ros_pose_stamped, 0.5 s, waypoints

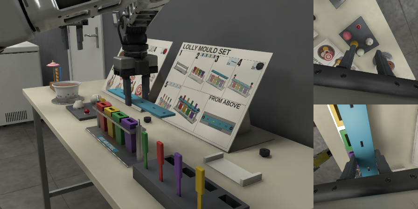R 434 -30 144, 0 0 -100, 100 -5 0, 41. L 400 362 261, 1 0 -100, -62 78 -1, 46. Base. Camera 12 -776 374, 53 80 -27, 84 -55 -1
right_pose: {position: {x: 0.4341, y: -0.0305, z: 0.1438}, orientation: {x: 0.723, y: 0.690, z: -0.001, w: 0.002}}
right_gripper: {position: 0.0413}
left_pose: {position: {x: 0.3997, y: 0.3622, z: 0.2614}, orientation: {x: -0.330, y: 0.944, z: -0.002, w: 0.002}}
left_gripper: {position: 0.0461}
base: {forward: 0.0000, left: 0.0000, turn_left: 0.000}

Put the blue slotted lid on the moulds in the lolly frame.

right_pose: {position: {x: 0.4018, y: 0.0379, z: 0.1338}, orientation: {x: 0.723, y: 0.691, z: 0.000, w: 0.000}}
right_gripper: {position: 0.0313}
left_pose: {position: {x: 0.3996, y: 0.3621, z: 0.2613}, orientation: {x: -0.330, y: 0.944, z: -0.002, w: 0.002}}
base: {forward: -0.0002, left: 0.0000, turn_left: 0.000}
